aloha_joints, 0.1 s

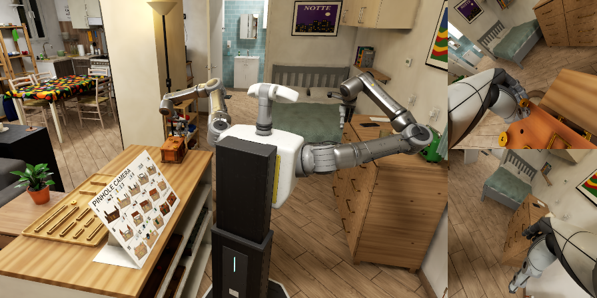R joints 76 71 -31 111 -102 102 -129, 547 -237 327, 0 0 -100, 100 0 0, 104, tips 9 -10 133, 25 112 135, 7 113 135, -11 113 131. L joints 104 49 121 82 -80 -86 -116, 416 697 119, -1 0 -100, -99 11 1, 17, tips 16 -35 134, 25 -68 136, 7 -67 135, -11 -47 60. Torso joints 695. Base. Camera -930 -368 808, 79 44 -42, 49 -87 0
[1.813, 0.861, 2.109, 1.431, -1.397, -1.502, -2.019, 0.16, 0.016, -0.035, 0.134, 0.025, -0.068, 0.136, 0.007, -0.067, 0.135, -0.011, -0.047, 0.060, 1.323, 1.236, -0.532, 1.938, -1.783, 1.782, -2.246, 1.00, 0.009, -0.010, 0.133, 0.025, 0.112, 0.135, 0.007, 0.113, 0.135, -0.011, 0.113, 0.131, 0.695, 0.000, 0.000, 0.000]

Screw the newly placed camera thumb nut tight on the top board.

[1.742, 0.933, 2.158, 1.215, -1.518, -1.701, -2.251, 0.02, 0.017, -0.045, 0.131, 0.024, -0.060, 0.133, 0.007, -0.061, 0.133, -0.011, -0.047, 0.060, 1.322, 1.236, -0.533, 1.939, -1.783, 1.782, -2.246, 1.00, 0.009, -0.010, 0.133, 0.025, 0.112, 0.135, 0.007, 0.113, 0.135, -0.011, 0.113, 0.131, 0.696, 0.000, 0.000, 0.000]
